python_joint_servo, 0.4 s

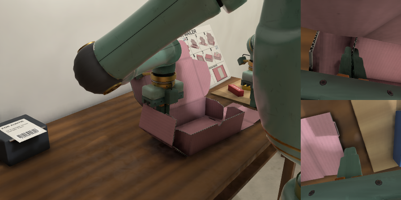R joints 20 19 -32 99 70 -127 69, 400 -184 31, 0 0 -100, 16 -99 0, 0. L joints 41 43 -66 109 84 -106 101, 370 203 58, -1 0 -100, 15 -99 0, 2. Torso joints 390. Base. Camera -317 619 463, 81 -44 -38, -48 -88 0
right.servo_j([0.353, 0.339, -0.550, 1.724, 1.222, -2.218, 1.211])
right.gripper.move(0.000)
left.servo_j([0.717, 0.756, -1.151, 1.910, 1.463, -1.844, 1.764])
left.gripper.move(0.002)
torso.move(0.390)
base.move(0.000, 0.000, 0.000)

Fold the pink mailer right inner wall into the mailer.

right.servo_j([0.378, 0.327, -0.560, 1.674, 1.196, -2.180, 1.164])
left.servo_j([0.714, 0.756, -1.150, 1.903, 1.467, -1.838, 1.754])
left.gripper.move(0.000)
